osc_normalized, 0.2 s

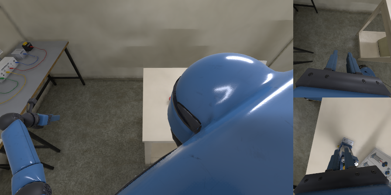R 43 -741 171, 0 0 -100, 97 -23 0, 18. L 722 9 207, 31 -48 -82, -84 -54 0, 30. Base. Head -48 52. Camera 80 -56 876, 41 -46 -79, -74 -67 0

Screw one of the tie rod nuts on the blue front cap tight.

[-0.070, -0.004, 0.000, -0.003, -0.003, 0.713, 0.61, 0.000, 0.000, 0.000, 0.000, 0.000, 0.000, 0.35, 0.000, 0.000, 0.000, 0.000, 0.000]
